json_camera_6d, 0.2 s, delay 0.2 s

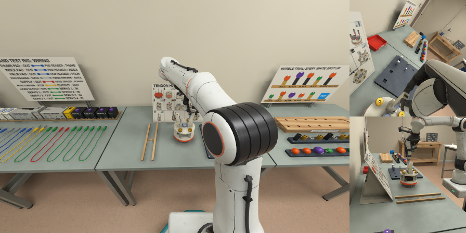R 110 -24 707, 1 79 62, 100 -2 1, 5, tips 22 48 176, 23 83 178, 9 64 89, -15 61 80, -31 59 72. Base. Camera 620, 0 -78 -62
{"arm": {"position": [0.110, -0.024, 0.707], "rotation": [-0.018, -0.615, 0.788, 1.000, -0.020, 0.007], "gripper": 0.005, "thumb": [0.022, 0.048, 0.176], "index": [0.023, 0.083, 0.178], "middle": [0.009, 0.064, 0.089], "ring": [-0.015, 0.061, 0.080], "little": [-0.031, 0.059, 0.072]}, "base": [0.000, 0.000, 0.000]}

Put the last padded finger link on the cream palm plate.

{"arm": {"position": [0.112, -0.013, 0.715], "rotation": [-0.019, -0.615, 0.789, 1.000, -0.020, 0.008], "gripper": 0.000, "thumb": [0.024, 0.063, 0.171], "index": [0.025, 0.069, 0.173], "middle": [0.009, 0.065, 0.089], "ring": [-0.015, 0.061, 0.080], "little": [-0.030, 0.059, 0.073]}, "base": [0.000, 0.000, 0.000]}
